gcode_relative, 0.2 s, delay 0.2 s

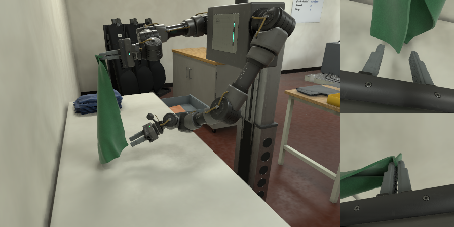R 703 9 1316, 98 -19 -9, 9 -2 100, 4. L 612 -4 903, 92 -10 -39, -10 -99 0, 46. Base. Camera 787 1028 1446, -32 -88 -36, -94 35 -2

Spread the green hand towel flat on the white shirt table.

T1 G91 G1 X0.0 Y0.0 Z0.0 A0.0 B0.0 C0.0 S0.0
T2 G91 G1 X11.9 Y-1.1 Z-5.2
